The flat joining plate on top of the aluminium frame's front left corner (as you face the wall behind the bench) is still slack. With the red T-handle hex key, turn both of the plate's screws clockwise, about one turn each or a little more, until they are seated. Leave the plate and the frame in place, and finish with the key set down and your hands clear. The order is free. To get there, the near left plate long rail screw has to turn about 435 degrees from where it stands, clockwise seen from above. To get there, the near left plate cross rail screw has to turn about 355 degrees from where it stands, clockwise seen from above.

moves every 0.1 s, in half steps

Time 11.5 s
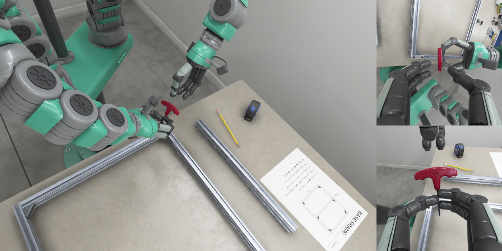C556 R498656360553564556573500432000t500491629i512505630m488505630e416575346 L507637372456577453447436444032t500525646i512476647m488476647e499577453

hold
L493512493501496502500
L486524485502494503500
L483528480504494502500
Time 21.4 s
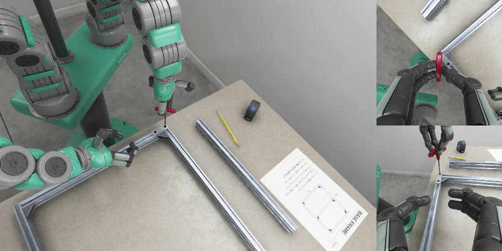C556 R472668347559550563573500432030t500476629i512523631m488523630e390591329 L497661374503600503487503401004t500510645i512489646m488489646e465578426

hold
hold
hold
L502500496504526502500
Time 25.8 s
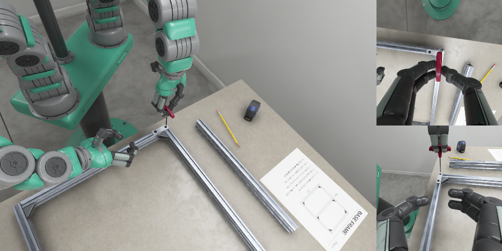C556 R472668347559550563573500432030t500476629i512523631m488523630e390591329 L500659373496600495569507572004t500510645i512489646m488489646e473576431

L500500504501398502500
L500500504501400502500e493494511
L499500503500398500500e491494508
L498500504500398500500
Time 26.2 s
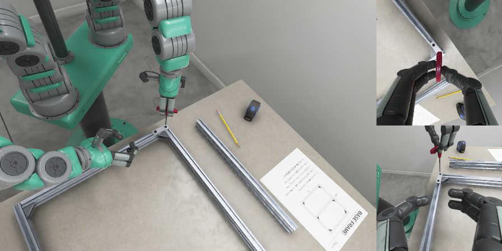C556 R472668347559550563573500432030t500476629i512523631m488523630e390591329 L500659374500600493501507600004t500510645i512489646m488489646e471575433

L498498504500398500500
L498498504500398500500
L497498502500400500500
L497500502500400500500
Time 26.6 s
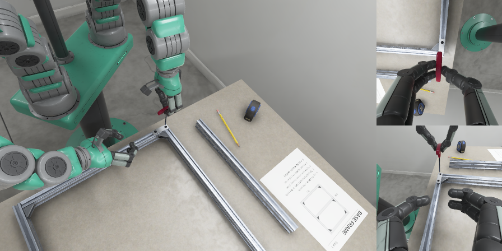C556 R472668347559550563573500432030t500476629i512523631m488523630e390591329 L500659375505600495433507574004t500510645i512489646m488489646e467574432

L497500502500398500500
L496500500500398500500
L495500499500398500500
L497500499500398500500
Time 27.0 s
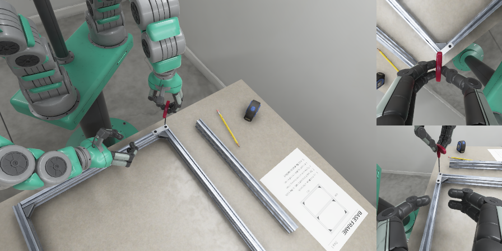C556 R472668347559550563573500432030t500476629i512523631m488523630e390591329 L498659375507600500401507508004t500510645i512489646m488489646e464575429

L498500497500402500500
L498500497500416500500
L499502498501434502500
L500502500501462502500
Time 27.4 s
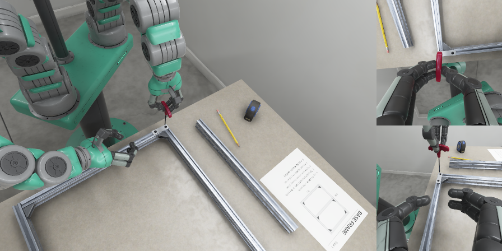C556 R472668347559550563573500431030t500476629i512523631m488523630e390591329 L498659375505600504412506453004t500510645i512489646m488489646e464576426

hold
hold
Lt500473485i500528484
hold
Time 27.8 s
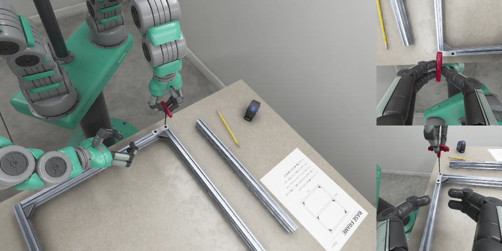C556 R472668347559550563573500432030t500476629i512523631m488523630e390591329 L498659375505600504413506451004t500510645i512489646m488489646e465577426

hold
L501504497500506500500
L502506496502514499500
L502506496503518501500
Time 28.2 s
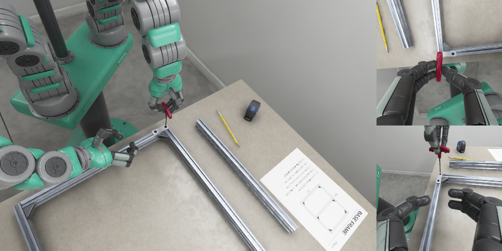C556 R472668347559550563573500432030t500476629i512523631m488523630e390591329 L499660374506600504410507457004t500511645i512489646m488489646e465577425

L503506498503516501500
L502504499
hold
hold
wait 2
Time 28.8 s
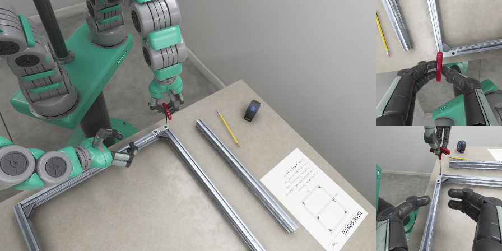C556 R472668347559550563573500432030t500476629i512523631m488523630e390591329 L499661374505600505408507462004t500511645i512489646m488489646e465578424

L502500499499500503500
L503500501497500507500
hold
hold
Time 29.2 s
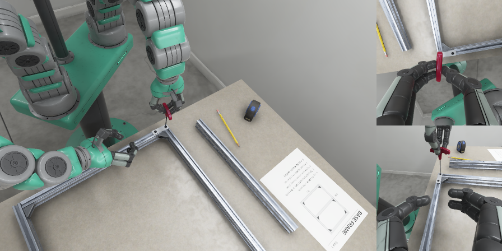C556 R472668347559550563573500432030t500476629i512523631m488523630e390591329 L499661374503600504408504462004t500511645i512489646m488489646e467578425

hold
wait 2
L503500501499500503500
L505500501499500505500
hold
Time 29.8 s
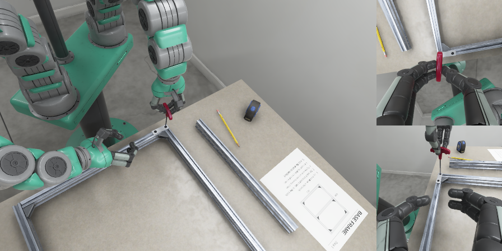C556 R472668347559550563573500432030t500476629i512523631m488523630e390591329 L500661374501600503408502462004t500511645i512489646m488489646e469578426

hold
L500500500
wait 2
L501500502498500501500
L502500503497500502500
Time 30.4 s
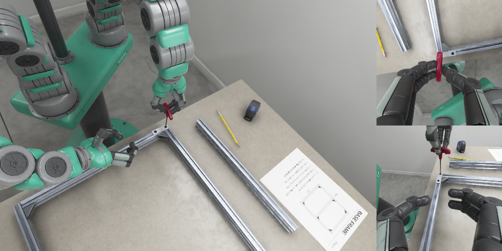C556 R472668347559550563573500432030t500476629i512523631m488523630e390591329 L500661374500600503408501462004t500511645i512489646m488489646e469578426

hold
hold
hold
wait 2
L500502500
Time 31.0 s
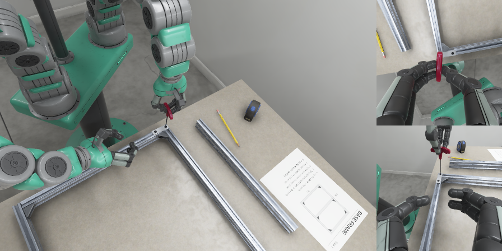C556 R472668347559550563573500432030t500476629i512523631m488523630e390591329 L500661374499600502408500462004t500511645i512489646m488489646e470578427

hold
L500504500
hold
hold
hold
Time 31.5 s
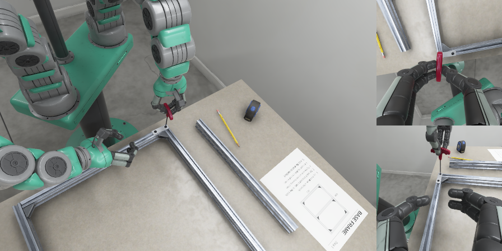C556 R472668347559550563573500432030t500476629i512523631m488523630e390591329 L500661374499600502408500462004t500511645i512489646m488489646e470578427

L496502500500524496500
L493502500499550491500
L494502501500570493500
L498504501501584497500
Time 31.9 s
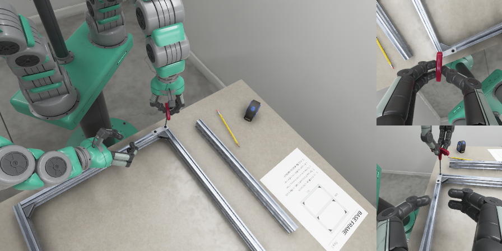C556 R472668347559550563573500432030t500476629i512523631m488523630e390591329 L500661375504600501400504492004t500511645i512489646m488489646e466577427

L500502500500590500500
L503502501500592500500
L503502501500592500500
L503502501500592500500
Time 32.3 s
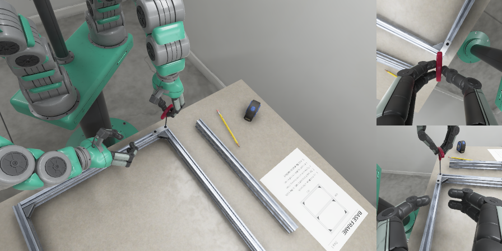C556 R472668347559550563573500431030t500476629i512523631m488523630e390591329 L500661374504600498418504557004t500511645i512489646m488489646e467576429

L504502500502592499500
L504502500502592499500
L504502502500592500500
L503502501500590500500
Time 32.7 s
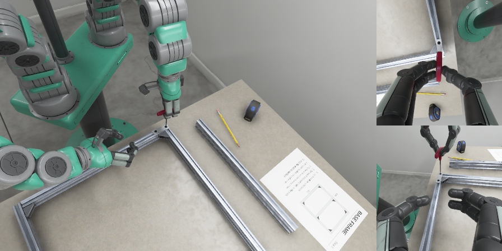C556 R472668347559550563573500432030t500476629i512523631m488523630e390591329 L500662374502600496472505596004t500511645i512489646m488489646e469576430

L503502501500584500500
L502502503500576500500
L502502503500574500500
L501502502503572501500i500532482m500524486
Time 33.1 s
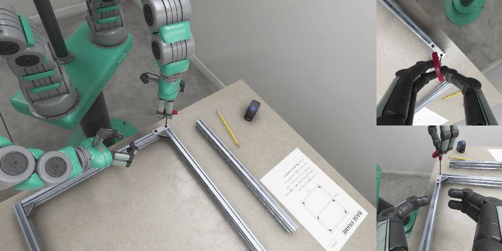C556 R472668347559550563573500432030t500476629i512523631m488523630e390591329 L500662373499600495529505595005t500510645i512485647m488491645e471576430

L501502502502572499500
L501502502500574500500i500536480m500522488
L501502502500576500500i500534483m500521488
L501502502500576500500
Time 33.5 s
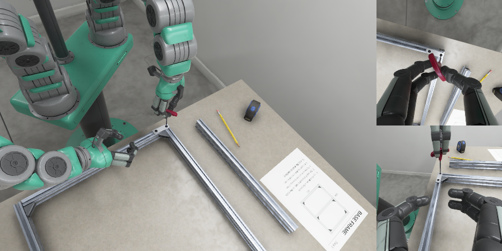C556 R472668347559550563573500432030t500476629i512523631m488523630e390591329 L500662373497600496572505569006t500511645i512481648m488493645e473577430

L500502500500578500500
L498502501502578499500i500537481m500518490
L499502503502568499500
L501502502500554500500m500516491
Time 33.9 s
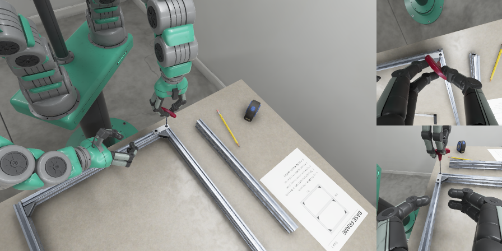C556 R472668347559550563573500431030t500476629i512523631m488523630e390591329 L500662373496600498596504529010t500512646i512475649m488494645e473578429

L501502502500536500500
L500502500500522500500
hold
Lm500515492
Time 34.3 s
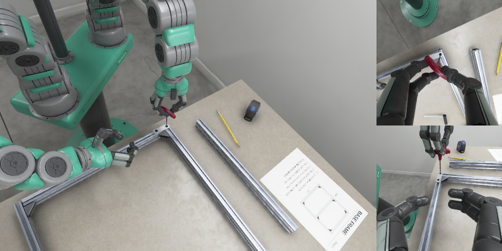C556 R472668347559550563573500432030t500476629i512523631m488523630e390591329 L500662373496600498598504518011t500512646i512474650m488494645e473578429

L499502503500508500500
L499502503501486502500
L500502500501462502500
L500502500500448500500i500544477m500515492
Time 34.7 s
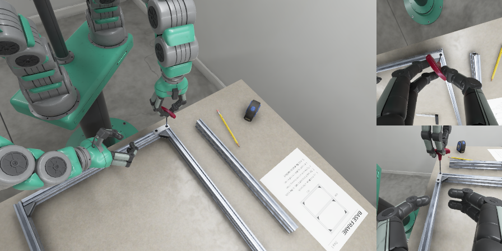C556 R472668347559550563573500431030t500476629i512523631m488523630e390591329 L500662373496600498593504535009t500511646i512478649m488493645e473578429

L500500500500442500500i500544475
L501500502501438502500i500541476m500517491
L503500501501440502500i500537478m500518491
L503498501500460500500
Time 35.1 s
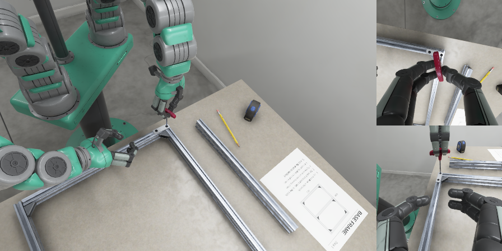C556 R472668347559550563573500432030t500476629i512523631m488523630e390591329 L500662373498600496568504573004t500511645i512487646m488491646e472577429

L501494502500480500500i500532481m500521490
L502488503500490500500
L503484501500490500500
L499484498501472502500
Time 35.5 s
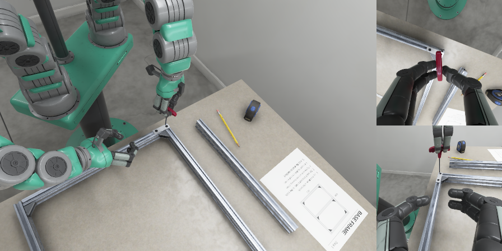C556 R472668347559550563573500432030t500476629i512523631m488523630e390591329 L501659373499600496559504580004t500512646i512489645m488491646e472576430

L496486498501448502500
L495492499500424500500t500471483i500529483m500521489
L492498498500406500500e491496505
L489500497500398500500e489496502
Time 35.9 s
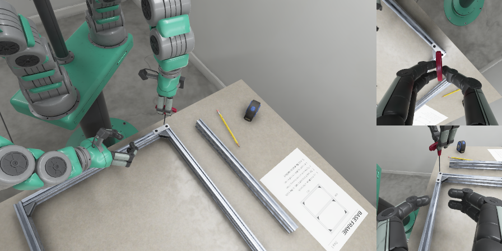C556 R472668347559550563573500432030t500476629i512523631m488523630e390591329 L500657373500600495517505598004t500511646i512489645m488491646e469575430

L484508496500382500500e490500499
L481504493500386500500e495496499
L481498493500396500500e499492498
R500500500 L481500493500398500500e496496493
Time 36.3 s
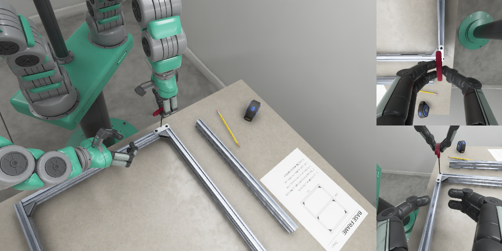C556 R472668347559550563573500432030t500476629i512523631m488523630e390591329 L496657372503600497439504579004t500511646i512489645m488491646e465575428

L483500492502396499500e491500489
L483500492502396499500e492502486
R500500500 L479506489500384500500e486508481
L480510491501366502500e480512475
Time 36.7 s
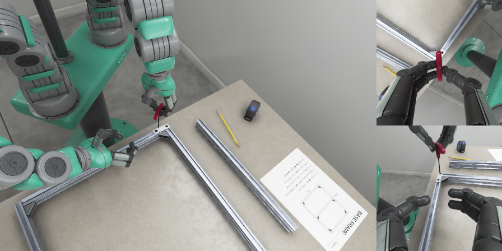C556 R472668347559550563573500431030t500476629i512523631m488523630e390591329 L493656370504600499405504530004t500511646i512489645m488491646e465575428

L483510492501362502500e477512470
L489506493500384500500e476504472
L492504495500422500500e478494479
L498500497500460500500e481488484
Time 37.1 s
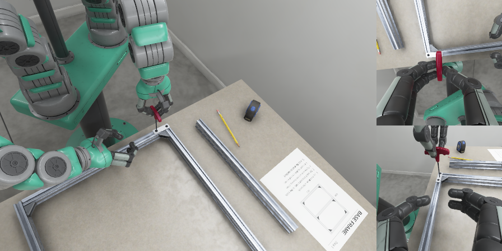C556 R472668347559550563573500431030t500476629i512523631m488523630e390591329 L490657369504600502412504452004t500511646i512489645m488491646e464578424

Le484488486
Le486488492
Le486488492
Le486488492
Le486488492
Le486488492
Lt500470482i500528484e486488492
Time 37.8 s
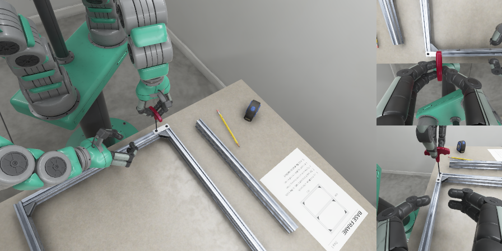C556 R472668347559550563573500432030t500476629i512523631m488523630e390591329 L490657368504600503415505448004t500511646i512489645m488491646e464578424

hold
hold
L502504503501456506500
L504506507502414508500
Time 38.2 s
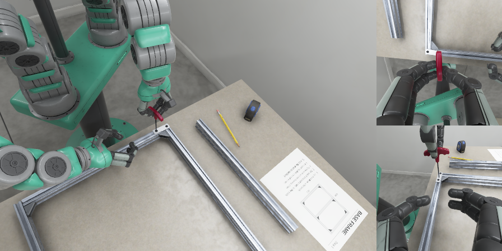C556 R472668347559550563573500431030t500476629i512523631m488523630e390591329 L491658369500600504428503431004t500511646i512489645m488491646e465579424

L504508502501398506500
L499508498501404502500
L499506498500440500500
L500502500500478500500
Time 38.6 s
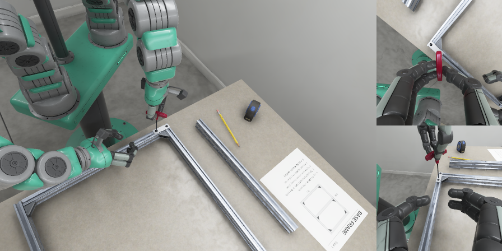C556 R472668347559550563573500432030t500476629i512523631m488523630e390591329 L491659369496600503475502403004t500511646i512489645m488491646e467580424

L500500500
hold
hold
L498502501
L499506503
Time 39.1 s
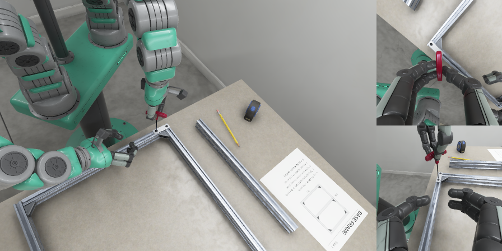C556 R472668347559550563573500432030t500476629i512523631m488523630e390591329 L490660369496600503475502403004t500511646i512489645m488491646e467580424

L499506503497500499500
L499506503
hold
hold
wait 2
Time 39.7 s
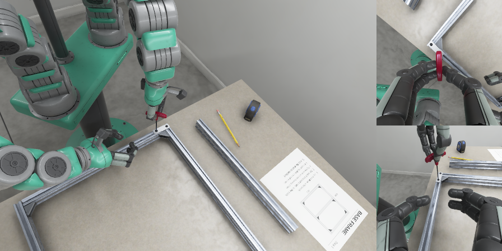C556 R472668347559550563573500432030t500476629i512523631m488523630e390591329 L490661370497600502475501403004t500511646i512489645m488491646e468580425

hold
L500502500
L500504500
L500504500
L500504500
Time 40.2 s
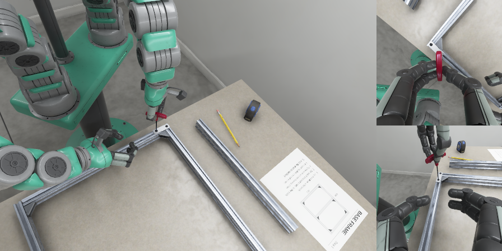C556 R472668347559550563573500432030t500476629i512523631m488523630e390591329 L490662370497600502475501403004t500511646i512489645m488491646e468580425

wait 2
Lt500469481i500527485
hold
L500502500500504500500
L502502499501526502500
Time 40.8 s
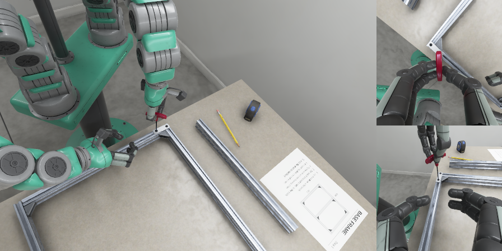C556 R472668347559550563573500432030t500476629i512523631m488523630e390591329 L490662370497600502472501404004t500511646i512489645m488491646e468580425

L503502501503552501500
L503502501503578501500
L503502501500596500500
L505502501500604500500
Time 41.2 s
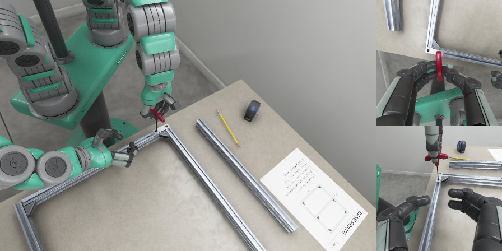C556 R472668347559550563573500432030t500476629i512523631m488523630e390591329 L491662370499600505423502437004t500511645i512489645m488491646e467581423

L505502501500606500500
L504502500500606500500
L504502500498606501500
L504502500500606500500
